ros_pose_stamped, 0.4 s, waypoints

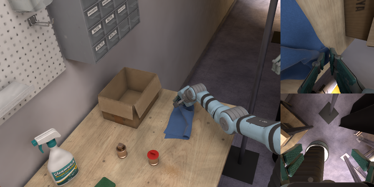R 553 -212 1054, 0 0 -100, 0 -100 0, 120. L 685 280 928, 68 8 -73, 68 30 66, 13. Camera -279 694 1855, 75 -17 -64, -30 -95 -10
right_pose: {position: {x: 0.5529, y: -0.2121, z: 1.0543}, orientation: {x: -1.000, y: 0.000, z: 0.001, w: 0.000}}
right_gripper: {position: 0.1200}
left_pose: {position: {x: 0.6853, y: 0.2804, z: 0.9278}, orientation: {x: 0.537, y: 0.760, z: 0.244, w: 0.272}}
left_gripper: {position: 0.0128}

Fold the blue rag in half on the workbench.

right_pose: {position: {x: 0.5528, y: -0.2124, z: 1.0543}, orientation: {x: -1.000, y: 0.001, z: 0.001, w: 0.000}}
left_pose: {position: {x: 0.6927, y: 0.2831, z: 0.9357}, orientation: {x: 0.537, y: 0.759, z: 0.246, w: 0.275}}
left_gripper: {position: 0.0259}
